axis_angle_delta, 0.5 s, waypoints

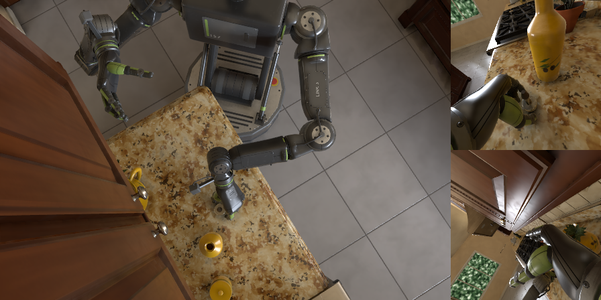R 397 -163 408, 30 94 13, 95 -31 1, 96, tips 15 -12 123, 21 106 124, 4 106 125, -13 107 122, -28 104 102. L 611 94 15, 29 -21 -93, -60 -80 0, 31, tips 15 -15 125, 15 -78 125, 6 -44 74, -10 -40 66, -21 -39 60. Camera 612 124 1372, -14 -5 -99, -24 97 -1

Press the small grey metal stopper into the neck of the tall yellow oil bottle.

right position: 0.0 0.0 0.0; rotation: -0.62 -0.78 0.04 0.1
left position: 0.0 0.0 -0.1; rotation: 0.85 -0.45 0.26 0.1; gripper: 0.7; thumb: 0.0 -0.7 0.0; index: 0.0 1.0 0.1; middle: 0.0 0.0 0.0; ring: 0.0 0.0 0.0; little: 0.0 0.0 0.0
